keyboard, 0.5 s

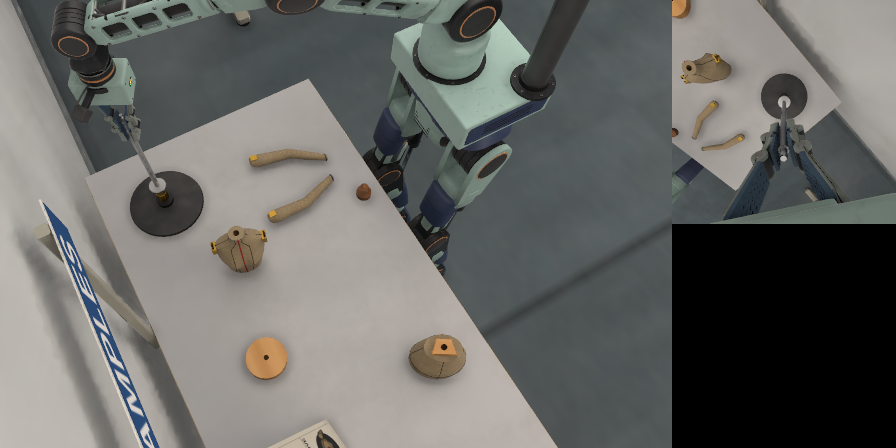R -396 1023 677, 0 100 0, -100 0 -2, 10. Base. Camera 1344, 1 91 42, 100 -1 0

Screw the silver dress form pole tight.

> e42 x10
